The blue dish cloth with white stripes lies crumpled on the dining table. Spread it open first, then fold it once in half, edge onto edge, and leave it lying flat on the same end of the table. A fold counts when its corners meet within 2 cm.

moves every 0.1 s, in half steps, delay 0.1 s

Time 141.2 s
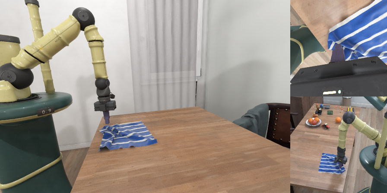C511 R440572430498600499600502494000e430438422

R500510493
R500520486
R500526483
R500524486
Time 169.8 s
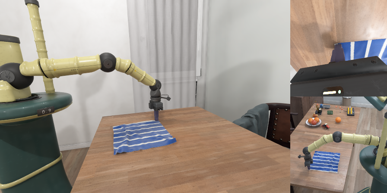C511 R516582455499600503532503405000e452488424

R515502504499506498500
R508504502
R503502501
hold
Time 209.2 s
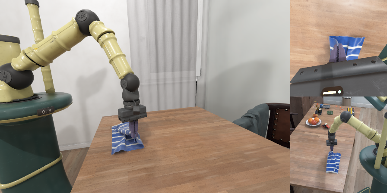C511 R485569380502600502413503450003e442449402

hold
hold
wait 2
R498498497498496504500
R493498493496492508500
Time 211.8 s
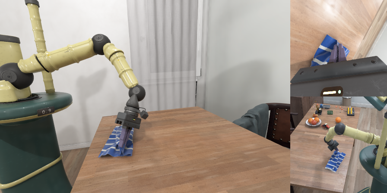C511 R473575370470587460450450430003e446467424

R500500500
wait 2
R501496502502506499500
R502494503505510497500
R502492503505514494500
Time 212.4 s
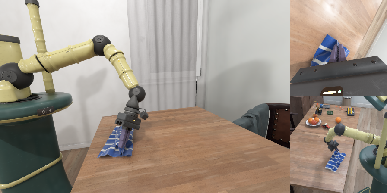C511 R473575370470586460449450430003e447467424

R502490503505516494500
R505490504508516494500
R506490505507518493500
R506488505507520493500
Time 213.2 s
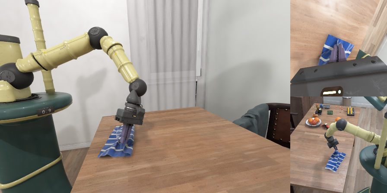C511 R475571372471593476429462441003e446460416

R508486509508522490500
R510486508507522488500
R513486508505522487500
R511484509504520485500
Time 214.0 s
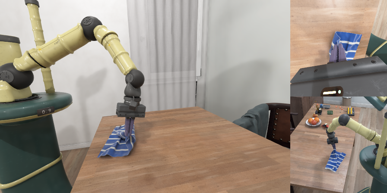C511 R480564375485599493407483467003e443451410

R512486511504520488500
R513486508504518488500
R511486509504518488500
R511488509505516489500
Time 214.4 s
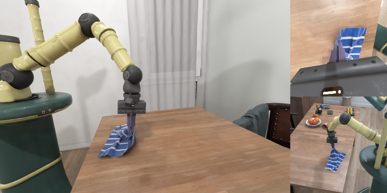C511 R482561377493600497402493480003e441448410

R511488509505514489500
R511488509503514491500
R508490509503512493500
R503494505502508496500
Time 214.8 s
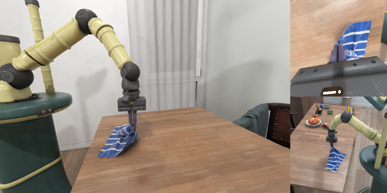C511 R485559379501600500400501492003e439445409

hold
hold
hold
R506502501498494504500
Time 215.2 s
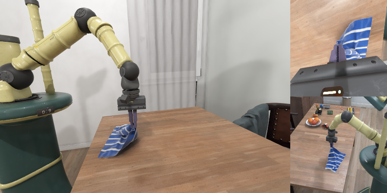C511 R485558379502600501400503496003e438444409

R508502502497490507500
R509504503497488509500
R511506502497486509500
R512506504497484509500
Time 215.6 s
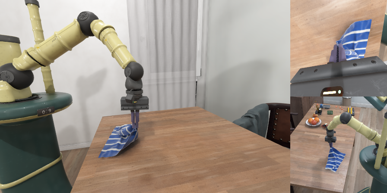C511 R487559380497600499401497488003e440447410

R512508504497484509500
R512508504498482511500
R512508504498482511500
R512508504496482512500
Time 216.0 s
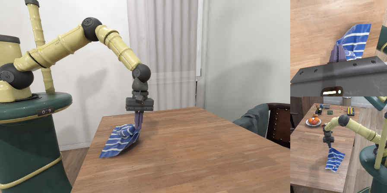C511 R490560381489599497404489475003e443452412

R511510505496480512500
R512510507496480512500
R511510505496480515500
R509512506493480514500
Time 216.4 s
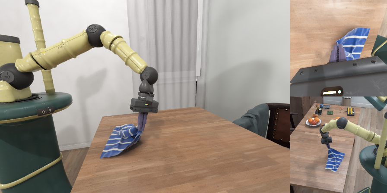C511 R493563382480598492410479462003e446459413

R509512506490482514500
R509510506488482515500
R508512504488482515500
R508514504490482514500
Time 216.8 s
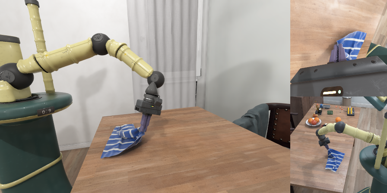C511 R495566383471594482419466452003e449468416

R508514504490482514500
R508514504488482515500
R506516505488482515500
R506516505490482514500
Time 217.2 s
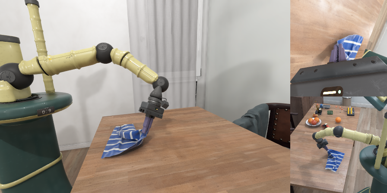C511 R497569385464588470431453445003e451478419

R506516505490484514500
R505518504489484512500
R505520504490486510500
R503520505490486507500
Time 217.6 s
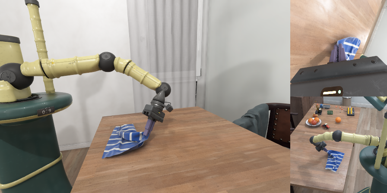C511 R499573386460582459444442441003e453488421

R502518503490486507500
R502518503490488507500
R502518503491490508500
R501518502493490507500
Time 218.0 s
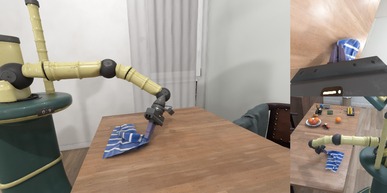C511 R499577387460576449453435440003e453496423

R501516502493490504500
R499508503495494503500
hold
hold
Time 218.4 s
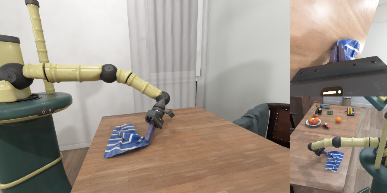C511 R499580388460572444458431441003e452502424

hold
hold
R498496497500500500514
R496492493500500500523
R494490492
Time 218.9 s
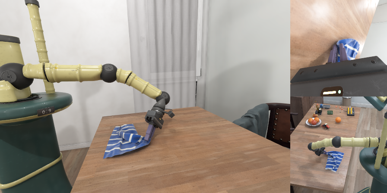C511 R499580387460572444458431441008e452502424

R493488490500500500516
R492486488
R493490490
R498492494
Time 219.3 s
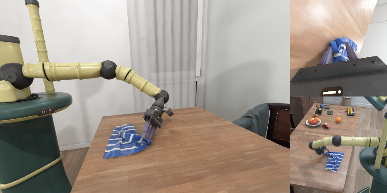C511 R498578385460573444458431441042e452498425

R499496498
hold
hold
R507494510
R512488518500500500504
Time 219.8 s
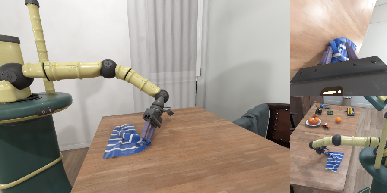C511 R497577385460572444458431441042e452496425

R513486520
R511486517502500499500
R508486512508500494500
R504486507515500490500
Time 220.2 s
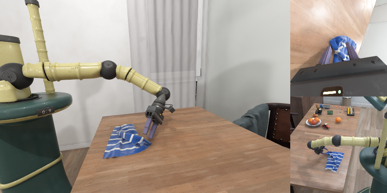C511 R500574388460573445458432440046e452498425

R502488503520500487500
R502490503523500484503
R503490501525500483500e492436496
R502490499525500483494
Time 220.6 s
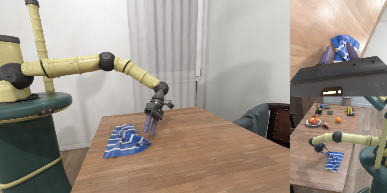C511 R501571389468583455452445432049e451485425

R502490499525500483500
R503488498525500483500
R502488496525500483500
R501490494525500483500
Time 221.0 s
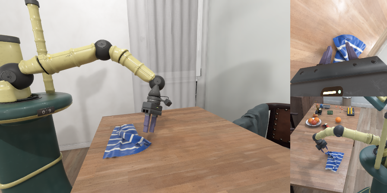C511 R501569389479594471446465423043e449472421

R499490488523500484500
R500490486522500485500
R500490486521500488500
R499492484521500488500
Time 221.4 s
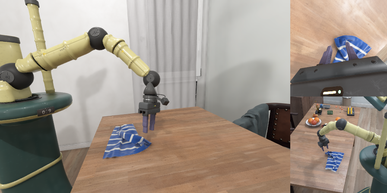C511 R501567387491599488443485419043e447461412

R499494484518500488500
R500494486515500490500
R500496493508500494500
hold
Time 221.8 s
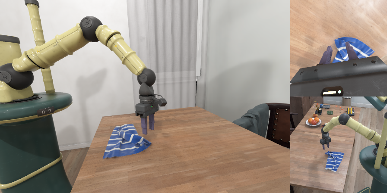C511 R501565383500600501443501418043e445454401

R498498501
hold
R499500498
R500500493506496498500
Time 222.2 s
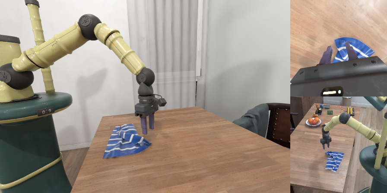C511 R501565383501600502443503418043e445453400

R499500488511490498503
R498498482514486495500
R499498484514486493493
R499498484514484493500
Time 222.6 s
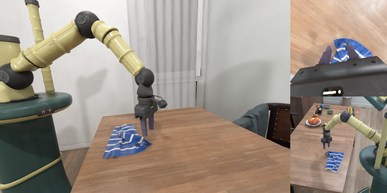C511 R501565381503600509448509415046e445453393

R499498484515482494493
R499500484518482495500
R499500484519482492500
R500498486519482492500
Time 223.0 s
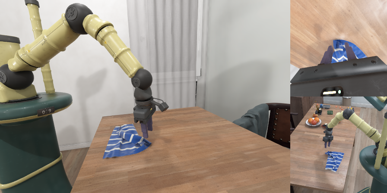C511 R500565377506598521460522411038e443452380

R499496488519480492496
R499498491520480494500
R498500494522480493500
R497500499523480494500
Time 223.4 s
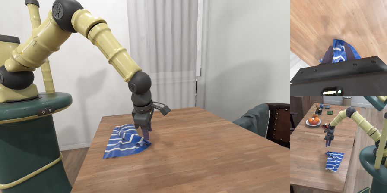C511 R500564375508594534473535410034e441454367

R498498501521478495497
R497502502521478498500
R495506503522480500500
R495510503523480501500
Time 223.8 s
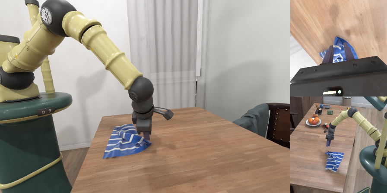C511 R500564374504586551491551415031e440461357

R496510501520480501500
R497512502520480501500
R495512503520480501497
R495514503520482501507
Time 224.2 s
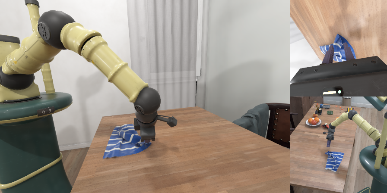C511 R499566375495577564504564423031e441471350

R498514504517484500500
R497516509510490500500
R496516512
R497516517
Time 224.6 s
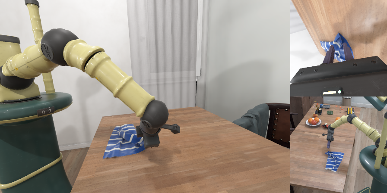C511 R498570376487569572512573432028e443482348

R495516518
R496510512
hold
hold
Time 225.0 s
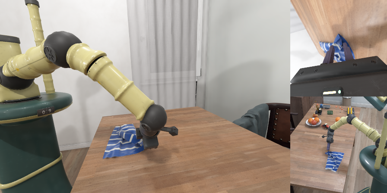C511 R497573379487569571512573432028e444483349

R500504507
R499510513
R496512515
R496510515
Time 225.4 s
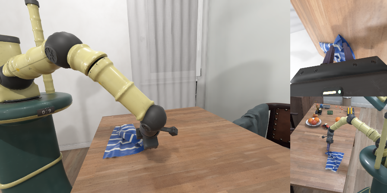C511 R497574380487569571512573432028e444484349

R497508514
R498508511
hold
R498502501
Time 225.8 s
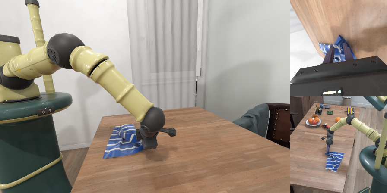C511 R497576383487569571512573432028e444484350

R500500500
hold
hold
hold
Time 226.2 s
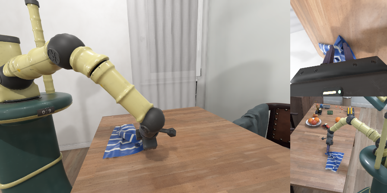C511 R497577383487569571512573432028e445484350

R499502498500500500493
R501504497500500500485
R501504494
R501504494500500500495
R499504496
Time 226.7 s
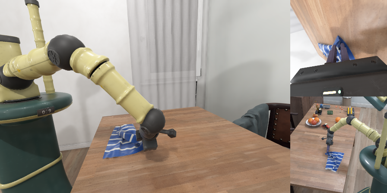C511 R497577383487569571512573432013e445485350

R501504497500500500495
R501504497
R501502497
hold
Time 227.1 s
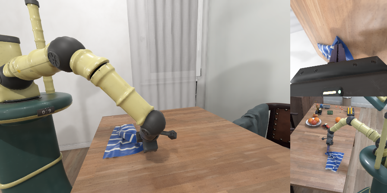C511 R497578382487569571512573432002e445486350

hold
hold
R498492501499502498500
R497484499497504499500
R496480498497506499500
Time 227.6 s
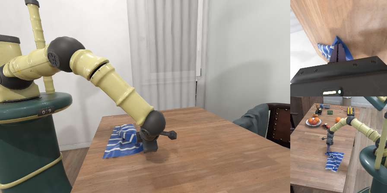C511 R497578382488569571512572432002e444486350

R496478498497506499500
R494478499497506499500
R492476498496506501500
R492476496496506501500e493462504
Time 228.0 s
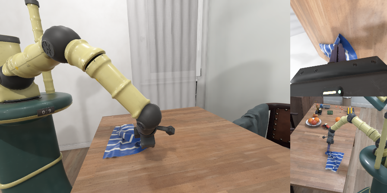C511 R496573381491571570509571430002e443479349

R492476496496506501500
R491476497494508499500
R488474496494512499500
R487472495494512499500
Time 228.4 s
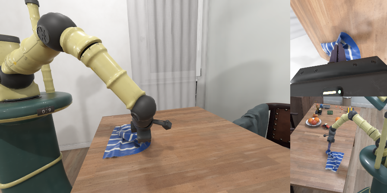C511 R494568381495573568505568427002e441470349

R484472494494512502500
R481474494494512502500
R480474492493512500500
R478476493493512500500
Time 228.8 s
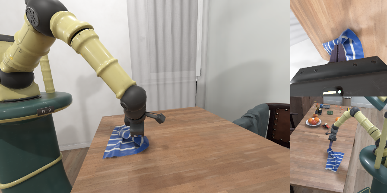C511 R491562379501576565498565424002e436460349

R477478491493514500500
R476484492496514501500
R476488492496512501500
R474494491496514501500
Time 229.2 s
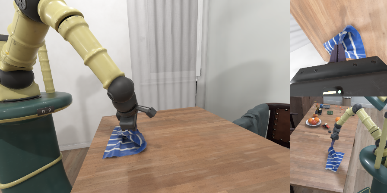C511 R486558378507579561490561421002e431451349

R473496492498518501500
R470496491500520500500
R471498489500520500500
R472498490500520500500
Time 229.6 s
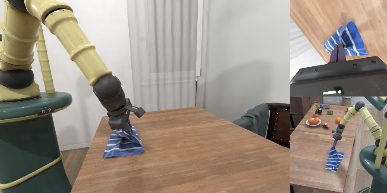C511 R481557376513580558481560422002e426446347

R472498490500520500500
R474500491502518499500
R477502491503514498500
R480506492504512499500
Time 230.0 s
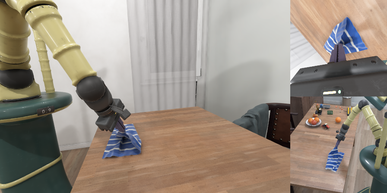C511 R474557374523580555468560426002e419443342

R480508492506512498500
R481512494505510497500e478516467
R483514492505510497500
R486516493503510498500
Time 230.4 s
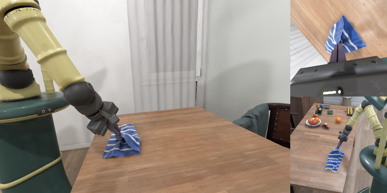C511 R469559372530578556463563431002e414445335

R487516492503508498500
R487516495504508499500
R489514495504508499500
R493508497
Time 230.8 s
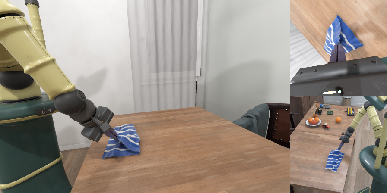C511 R466563370535576556460566436002e409450327

hold
hold
hold
R500500500
